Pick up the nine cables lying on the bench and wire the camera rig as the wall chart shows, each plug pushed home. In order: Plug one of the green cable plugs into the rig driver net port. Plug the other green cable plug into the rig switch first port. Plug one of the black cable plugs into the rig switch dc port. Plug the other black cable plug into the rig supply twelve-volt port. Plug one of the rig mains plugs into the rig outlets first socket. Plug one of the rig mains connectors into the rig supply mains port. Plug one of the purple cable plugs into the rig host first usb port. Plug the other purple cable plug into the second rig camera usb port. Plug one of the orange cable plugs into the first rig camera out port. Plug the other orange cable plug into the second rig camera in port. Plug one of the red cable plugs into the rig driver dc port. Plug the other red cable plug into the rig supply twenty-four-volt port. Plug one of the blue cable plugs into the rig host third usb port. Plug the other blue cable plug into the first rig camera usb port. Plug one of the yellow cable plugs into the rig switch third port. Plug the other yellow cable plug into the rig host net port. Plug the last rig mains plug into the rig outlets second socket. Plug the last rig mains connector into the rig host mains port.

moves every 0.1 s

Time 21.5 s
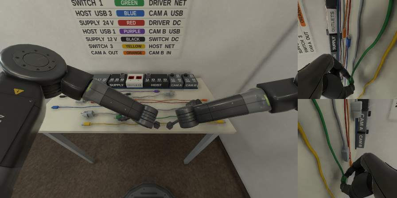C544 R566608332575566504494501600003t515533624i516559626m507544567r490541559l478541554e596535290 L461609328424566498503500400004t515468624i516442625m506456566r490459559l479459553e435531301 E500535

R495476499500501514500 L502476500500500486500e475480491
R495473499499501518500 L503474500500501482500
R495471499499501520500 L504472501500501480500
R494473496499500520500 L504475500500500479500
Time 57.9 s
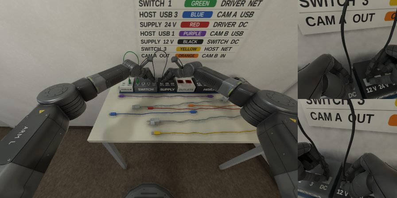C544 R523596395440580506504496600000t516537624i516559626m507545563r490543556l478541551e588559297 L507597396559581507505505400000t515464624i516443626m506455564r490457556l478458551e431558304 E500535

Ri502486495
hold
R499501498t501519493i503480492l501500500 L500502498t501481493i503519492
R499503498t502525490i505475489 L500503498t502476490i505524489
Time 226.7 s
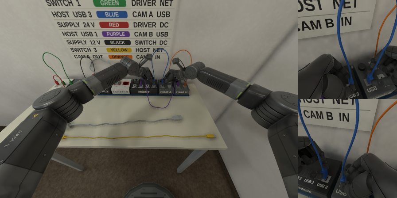C544 R524596387441581504501496600004t516533624i516560625m507545563r490543556l478541551e595558294 L506594388557582501501501400006t516469624i516441626m507456566r490458559l479459553e427562303 E500535

L499501499504500501500
L499502498
L499504498
L499503499
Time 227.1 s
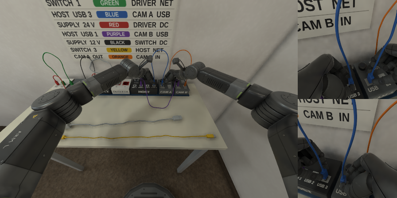C544 R524596387441581504501496600004t516533624i516560625m507545563r490543556l478541551e595558294 L506595388556583504500504400006t516469624i516441626m507456566r490458559l479459553e425562302 E500535

L500503499
L499504499
Lt500493499i501508498
Lt500491498i501509497m500500499r500500499l500500499
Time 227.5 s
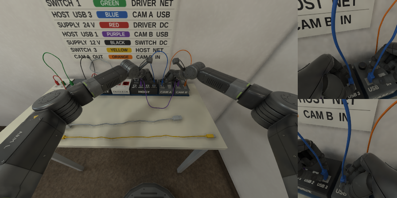C544 R524596387441581504501496600004t516533624i516560625m507545563r490543556l478541551e595558294 L506596389556583504500505400006t516469624i516441626m507456566r490458559l479459553e425563303 E500535

Lt500490498i501510497m500499498r500499498
Lt500488497i502512496l500499498
Lt500487496i502513495
Lt500486496i502514495m500500499r499500499
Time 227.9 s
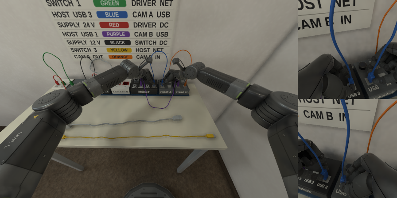C544 R524596387441581504501496600004t516533624i516560625m507545563r490543556l478541551e595558294 L506596389556583504500505400005t516469624i516442626m507455564r490457557l478458551e425563303 E500535

hold
hold
Lr500499499
R499501499499500497500t502518493i503482493 L500502499500500502500t501480493i503520492
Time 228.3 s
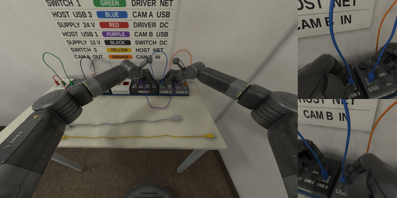C544 R524596387441581504501496600004t516533624i516560625m507545563r490543556l478541551e595558294 L506596389556583504500505400005t516469624i516442625m507455563r490457556l478458551e425563303 E500535

R498501499499500493500t502523491i504478490 L501502499500500505500t502475491i505525489
R497502499498500489500i504477490 L502502499500500508500t502474490
R497503499498500486500t502524491i504476490 L502503498499500510500
R498505499498500488500 L502505498499500509500
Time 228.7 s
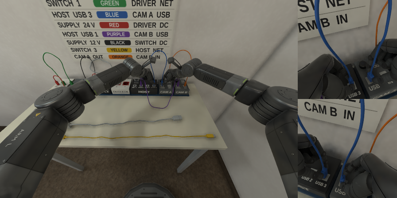C544 R523596388453588502501498600003t516534624i521559625m506545563r490543556l478541551e591555296 L506596389548588504500504400004t516468624i516442626m507455563r490457556l478458551e428561304 E500535

R498508499499500492500 L501509499
R499511499 L500512499
R499514500e496502502 L500514498
R500516500 L500515498
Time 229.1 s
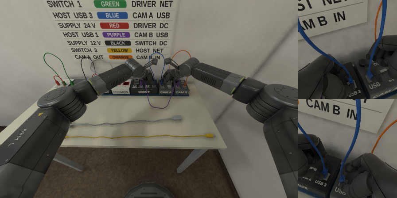C544 R523597389456590503501498600003t518533624i522559625m506545563r490543556l478541551e589554298 L506598389546589505500505400004t516467624i516442626m507455563r490457556l478458551e430561305 E500535

R501518500 L500514499
R501518500 L500514499
R501518500
hold
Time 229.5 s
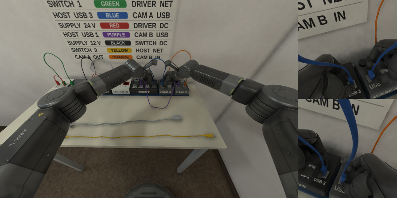C544 R524600389457590502501498600001t515535624i522557625m506545563r490543556l478541551e589555298 L506599389546589505500505400004t517467624i516442626m507455563r490457556l478458551e430562305 E500535

hold
hold
Rt503524490i498480491
hold
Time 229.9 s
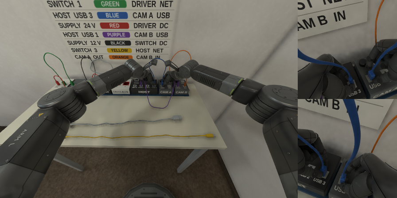C544 R524600389457590502501498600002t516533624i523557625m506545563r490543556l478541551e589555298 L506599389546589505500505400004t517467624i516442626m507455563r490457556l478458551e430562305 E500535

hold
hold
hold
Rt503526489
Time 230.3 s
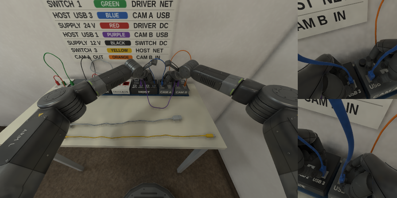C544 R524600389457590502502498600003t517533624i525557625m506545563r490543556l478541551e589555298 L506598389546589505500505400004t517467624i516442626m507455563r490457556l478458551e430562305 E500535

hold
hold
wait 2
R497507499499499497500
R496508500499499494500
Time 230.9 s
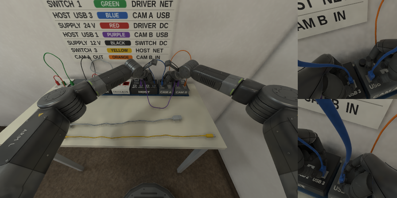C544 R524600389458591502502498600003t517533624i525558625m506545563r490543556l478541551e589554298 L506598389546589505500505400004t517467624i516442626m507455563r490457556l478458551e430561305 E500535

R496510499499499493500t504526490i495479490
R497513499498499494500
R499516499
R500518499
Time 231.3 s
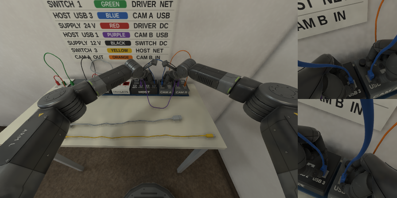C544 R524600389463593502501498600004t517533624i520558625m506545563r490543556l478541551e587553299 L506599390546589505500506400004t517467624i516442626m507455563r490457556l478458551e430562305 E500535

R500519499t501525490
R499521499
hold
hold
